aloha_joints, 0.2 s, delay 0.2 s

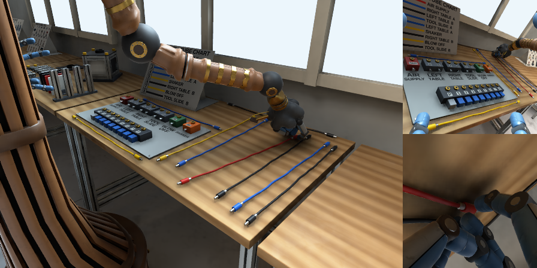R joints 7 17 35 63 14 -46 -41, 720 -552 23, 59 -10 -80, 79 -13 60, 0, tips 0 33 118, 22 0 179, 0 -3 160, -22 0 179. L joints 13 -56 33 98 126 -90 34, 123 296 244, 84 -55 1, -19 -26 95, 195, tips 0 110 179, 110 0 179, 0 -110 179, -110 0 179. Torso joints 622. Camera -220 -1006 505, 63 64 -44, 72 -70 0
[0.227, -0.973, 0.576, 1.708, 2.197, -1.567, 0.585, 1.00, 0.000, 0.110, 0.179, 0.110, 0.000, 0.179, 0.000, -0.110, 0.179, -0.110, 0.000, 0.179, 0.118, 0.300, 0.620, 1.093, 0.244, -0.808, -0.718, 0.00, 0.000, 0.033, 0.118, 0.022, 0.000, 0.179, 0.000, -0.003, 0.160, -0.022, 0.000, 0.179, 0.622]

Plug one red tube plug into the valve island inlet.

[0.228, -0.973, 0.575, 1.708, 2.197, -1.567, 0.585, 1.00, 0.000, 0.110, 0.179, 0.110, 0.000, 0.179, 0.000, -0.110, 0.179, -0.110, 0.000, 0.179, 0.121, 0.302, 0.619, 1.075, 0.248, -0.794, -0.726, 0.00, 0.000, 0.034, 0.119, 0.022, 0.000, 0.179, 0.000, -0.010, 0.155, -0.022, 0.000, 0.179, 0.622]
